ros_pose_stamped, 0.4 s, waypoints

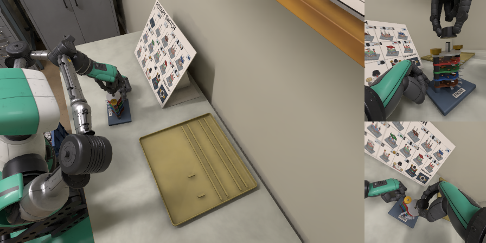R 475 81 167, -1 5 -100, 99 -13 -1, 24, tips 15 26 124, 23 65 125, 6 66 125, -10 42 56, -22 42 51. L 517 128 28, 6 -74 -67, -78 39 -49, 0, tips 21 -44 80, 18 -48 125, 6 -43 74, -10 -40 67, -22 -39 60. Base. Camera 432 -577 806, 27 51 -82, 89 -45 2
right_pose: {position: {x: 0.4753, y: 0.0809, z: 0.1665}, orientation: {x: -0.752, y: -0.659, z: -0.013, w: 0.020}}
right_gripper: {position: 0.0245}
right_thumb: {thumb_x: 0.0148, thumb_y: 0.0256, thumb_z: 0.1241}
right_index: {index_x: 0.0234, index_y: 0.0647, index_z: 0.1251}
right_middle: {middle_x: 0.0058, middle_y: 0.0655, middle_z: 0.1252}
right_ring: {ring_x: -0.0105, ring_y: 0.0424, ring_z: 0.0561}
right_little: {little_x: -0.0216, little_y: 0.0420, little_z: 0.0508}
left_pose: {position: {x: 0.5174, y: 0.1280, z: 0.0285}, orientation: {x: 0.407, y: -0.819, z: 0.376, w: 0.152}}
left_gripper: {position: 0.0000}
left_thumb: {thumb_x: 0.0211, thumb_y: -0.0441, thumb_z: 0.0802}
left_index: {index_x: 0.0176, index_y: -0.0483, index_z: 0.1246}
left_middle: {middle_x: 0.0060, middle_y: -0.0435, middle_z: 0.0742}
left_ring: {ring_x: -0.0098, ring_y: -0.0403, ring_z: 0.0665}
left_little: {little_x: -0.0224, little_y: -0.0390, little_z: 0.0600}
base: {forward: 0.0000, left: 0.0000, turn_left: 0.000}

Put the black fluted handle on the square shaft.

right_pose: {position: {x: 0.4753, y: 0.0823, z: 0.1609}, orientation: {x: -0.772, y: -0.636, z: 0.002, w: 0.001}}
right_gripper: {position: 0.0100}
right_thumb: {thumb_x: 0.0152, thumb_y: 0.0361, thumb_z: 0.1221}
right_index: {index_x: 0.0229, index_y: 0.0596, index_z: 0.1238}
right_middle: {middle_x: 0.0065, middle_y: 0.0596, middle_z: 0.1232}
right_ring: {ring_x: -0.0107, ring_y: 0.0427, ring_z: 0.0559}
right_little: {little_x: -0.0212, little_y: 0.0420, little_z: 0.0506}
left_pose: {position: {x: 0.5175, y: 0.1280, z: 0.0285}, orientation: {x: 0.407, y: -0.819, z: 0.376, w: 0.152}}
left_thumb: {thumb_x: 0.0211, thumb_y: -0.0438, thumb_z: 0.0810}
left_index: {index_x: 0.0173, index_y: -0.0476, index_z: 0.1242}
left_middle: {middle_x: 0.0060, middle_y: -0.0435, middle_z: 0.0743}
left_ring: {ring_x: -0.0095, ring_y: -0.0402, ring_z: 0.0663}
left_little: {little_x: -0.0224, little_y: -0.0390, little_z: 0.0599}
base: {forward: 0.0001, left: 0.0000, turn_left: 0.000}
